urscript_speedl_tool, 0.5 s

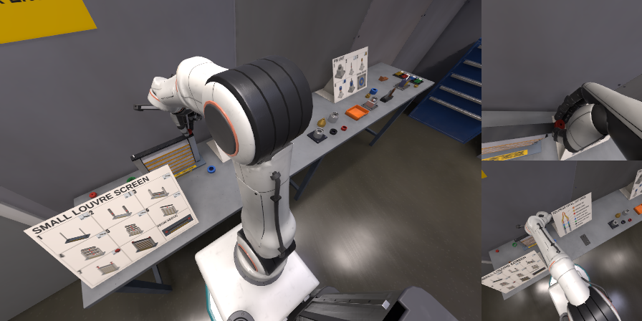R -243 543 599, -1 100 -1, -1 1 100, 18, tips 22 49 176, 33 85 178, 9 90 178, -14 61 79, -31 59 72. Base. Head -34 52. Camera 778, 0 79 62, 100 0 0

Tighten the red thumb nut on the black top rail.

speedl(in_tool([0.003, 0.003, 0.000, -0.01, 0.00, 1.04]), a=5)
rq_move(250)
set_thumb([0.000, 0.000, 0.000])
set_index([0.000, 0.000, 0.000])
set_middle([0.000, 0.000, 0.000])
set_ring([0.000, 0.000, 0.000])
set_little([0.000, 0.000, 0.000])
set_base([0.000, 0.000, 0.000])
set_head([0.00, 0.00])
